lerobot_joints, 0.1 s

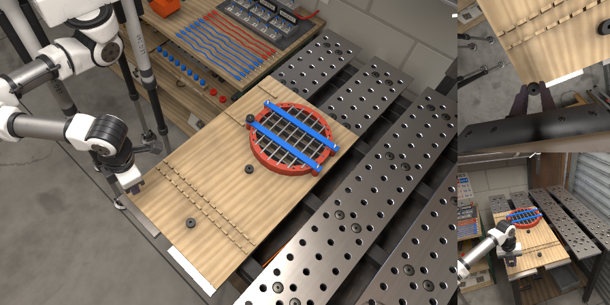R joints 79 99 -77 119 -76 97 -46, 629 -132 62, 0 0 -100, 100 -4 0, 23. Torso joints 639. Base. Camera 1077 -176 859, -41 32 -85, 60 80 1
{"j1.pos": 79.2, "j2.pos": 98.6, "j3.pos": -76.8, "j4.pos": 119.0, "j5.pos": -76.2, "j6.pos": 97.4, "j7.pos": -46.3, "grip.pos": 21, "t1.pos": 639.4, "forward.pos": 0.0, "left.pos": 0.0, "turn_left.pos": 0.0}

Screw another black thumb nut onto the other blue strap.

{"j1.pos": 76.9, "j2.pos": 104.0, "j3.pos": -73.7, "j4.pos": 117.9, "j5.pos": -70.0, "j6.pos": 97.6, "j7.pos": -52.7, "grip.pos": 0, "t1.pos": 637.6, "forward.pos": 0.0, "left.pos": 0.0, "turn_left.pos": 0.0}
